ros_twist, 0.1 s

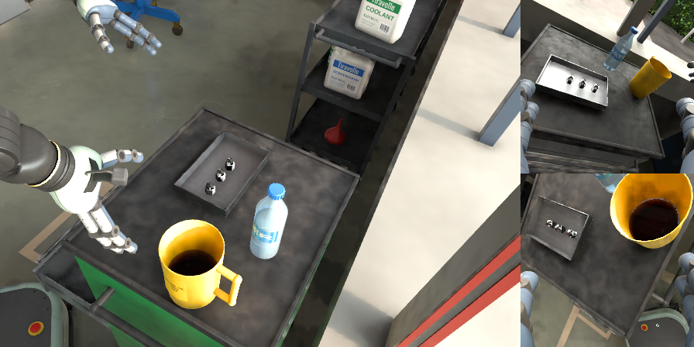R 619 -197 1194, 49 21 -84, -26 -89 -37, 126, tips 0 -75 146, 12 74 147, -12 74 147. L 663 201 1217, 51 -77 -37, -64 -63 43, 126, tips 0 75 145, 12 -74 147, -12 -74 147. Camera 654 -607 1720, 27 60 -75, 95 -29 10

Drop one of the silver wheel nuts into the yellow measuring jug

right_twist: {linear: {x: 0.000, y: 0.000, z: 0.000}, angular: {x: 0.00, y: 0.00, z: 0.00}}
right_gripper: {position: 0.126}
right_thumb: {thumb_x: 0.000, thumb_y: 0.000, thumb_z: 0.000}
right_index: {index_x: 0.000, index_y: 0.000, index_z: 0.000}
right_middle: {middle_x: 0.000, middle_y: 0.000, middle_z: 0.000}
left_twist: {linear: {x: 0.000, y: 0.000, z: 0.004}, angular: {x: 0.00, y: 0.00, z: 0.00}}
left_gripper: {position: 0.126}
left_thumb: {thumb_x: 0.000, thumb_y: 0.000, thumb_z: 0.000}
left_index: {index_x: 0.000, index_y: 0.000, index_z: 0.000}
left_middle: {middle_x: 0.000, middle_y: 0.000, middle_z: 0.000}
